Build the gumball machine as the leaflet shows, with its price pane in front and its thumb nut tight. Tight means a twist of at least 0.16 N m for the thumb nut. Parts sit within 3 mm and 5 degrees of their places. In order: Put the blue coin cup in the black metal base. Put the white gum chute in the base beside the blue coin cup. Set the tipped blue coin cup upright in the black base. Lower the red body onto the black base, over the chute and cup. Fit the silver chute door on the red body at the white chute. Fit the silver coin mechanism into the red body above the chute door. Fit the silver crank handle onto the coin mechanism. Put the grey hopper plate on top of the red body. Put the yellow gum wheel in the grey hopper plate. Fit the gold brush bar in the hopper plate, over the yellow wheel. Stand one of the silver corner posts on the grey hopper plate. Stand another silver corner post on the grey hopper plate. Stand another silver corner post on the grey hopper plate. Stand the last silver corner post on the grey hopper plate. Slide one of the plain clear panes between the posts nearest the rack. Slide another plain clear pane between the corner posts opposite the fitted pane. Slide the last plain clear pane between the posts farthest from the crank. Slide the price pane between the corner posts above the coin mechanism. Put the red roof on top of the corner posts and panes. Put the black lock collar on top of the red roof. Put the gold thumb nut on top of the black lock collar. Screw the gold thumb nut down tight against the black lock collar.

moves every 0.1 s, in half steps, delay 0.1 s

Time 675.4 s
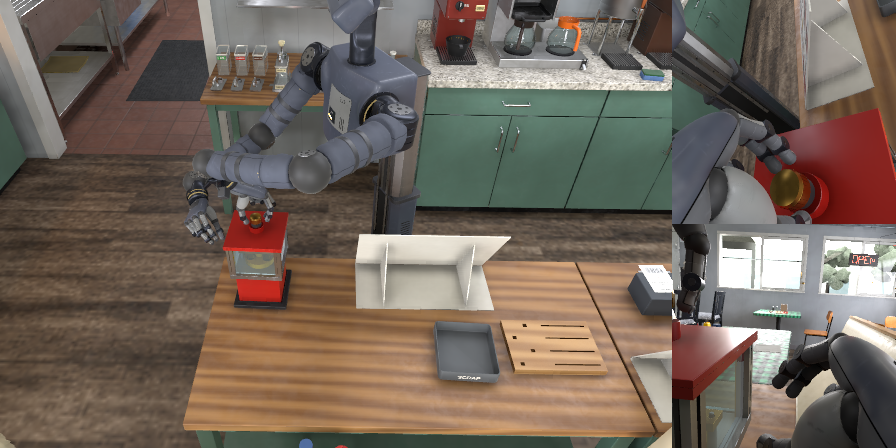C541 R413755532555562445478447418041t515519624i524575625m506575625r490540566l479539560e434737643 L444732527500600499412500453042t515482624i524425625m506425625r490460566l479461559e488664484

L500498500500436500500
L502502499501434502500
L500500497501434502500e550500470
L500500497500436500500
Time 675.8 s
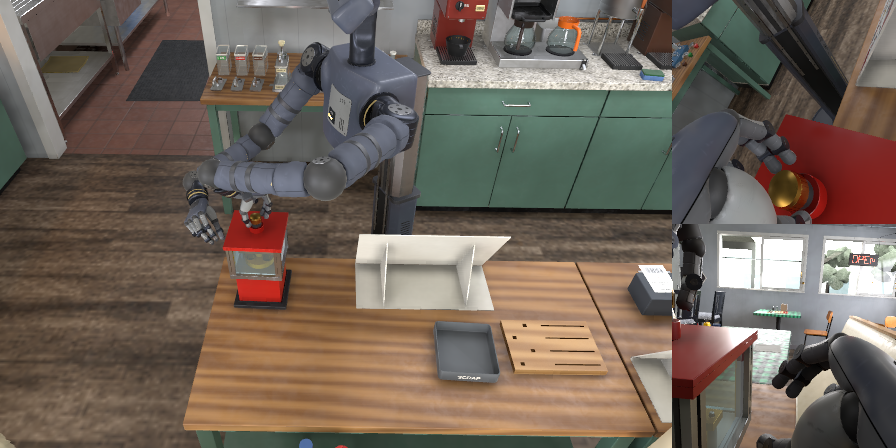C541 R413755532555562444478447418041t515519624i524575625m506575625r490540566l479539560e435737643 L444732527500600499445500416042t515482624i524425625m506425625r490460566l479461559e498664478

L500500500500436500500
L500500500501436502500e552494476
L500498500501436502500
L500498500501436502500
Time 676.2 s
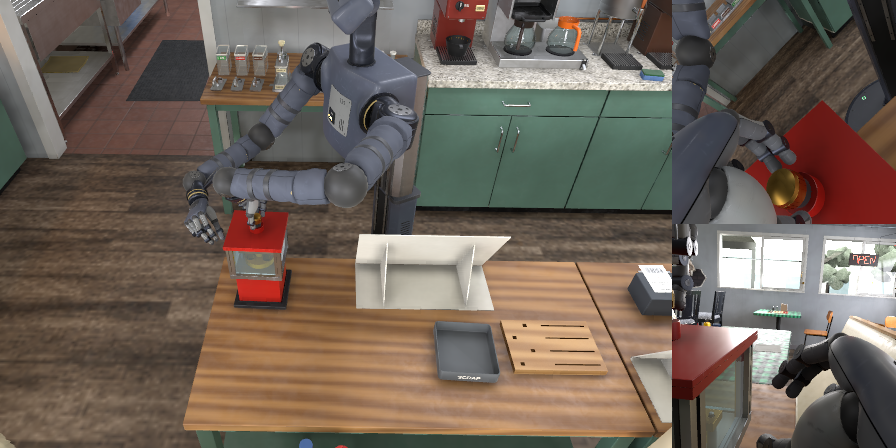C541 R413755532555562444478447418041t515519624i524575625m506575625r490540566l479539560e435736642 L444732526501600500492500400042t515482624i524425625m506425625r490460566l479461559e509663472

L503500500500436500500e550484486
L500500500500436500500
L498500501500436500500
L500500500500436500500e534466498
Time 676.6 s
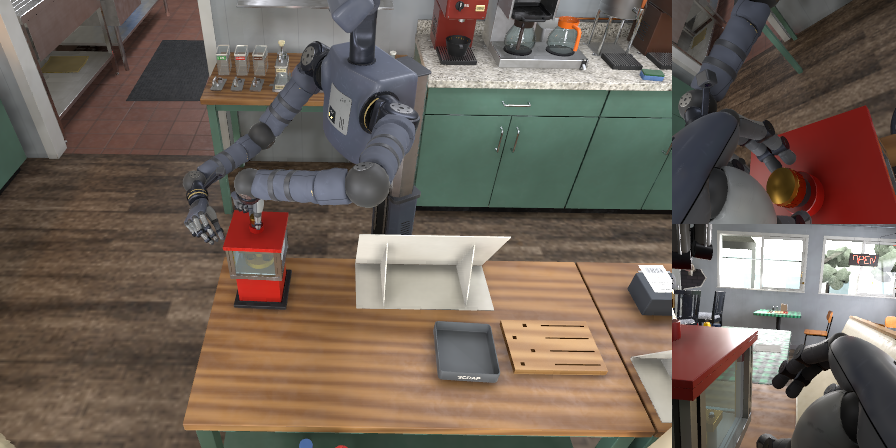C541 R413755532555562444478447418041t515519624i524575625m506575625r490540566l479539560e435736642 L444732526501600500540500408042t515482624i524425625m506425625r490460566l479461559e519659470

L502500499500436500500e530466502
L502498499500438500500
L501498502500444500500e512476503
L501500504500446500500e512504496
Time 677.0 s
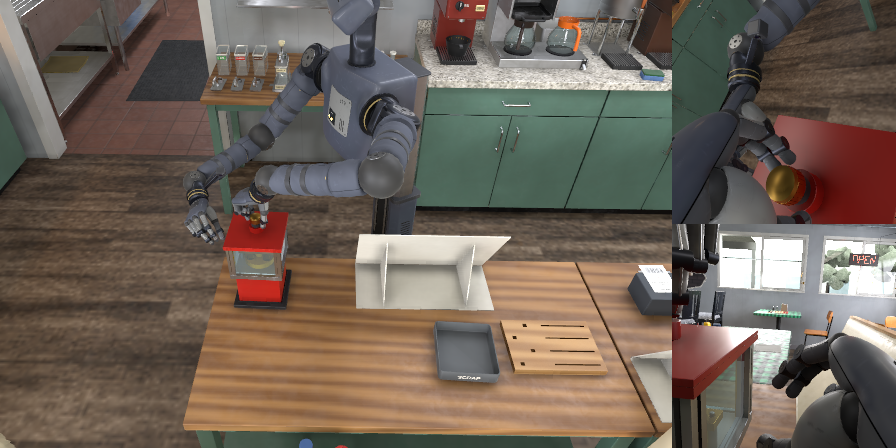C541 R413755532555562445478447418041t515519624i524575625m506575625r490540566l479539560e435737643 L445732526501600500577499437042t515482624i524425625m506425625r490460566l479461559e524652471

L501502502500442500500e511528491
L499500498500438500500
L497498497500434500500
L497498500498434501500
